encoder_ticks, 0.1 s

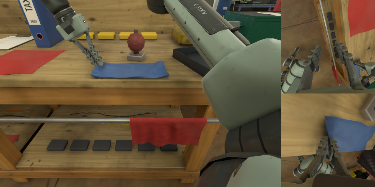R joints 117 29 -119 63 108 -111 68, 606 -303 895, -28 -31 -91, -61 -67 42, 3. L joints 134 26 -116 69 -50 80 -98, 651 103 1047, 25 -24 -94, 66 -67 35, 44. Torso joints 229. Camera 131 -62 1106, 58 -58 -57, -70 -71 0
3374,2377,699,2763,3279,784,2825,3,3572,2342,723,2833,1481,2960,933,44,229

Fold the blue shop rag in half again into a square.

3374,2376,703,2762,3278,788,2823,5,3571,2342,724,2833,1481,2960,933,44,229
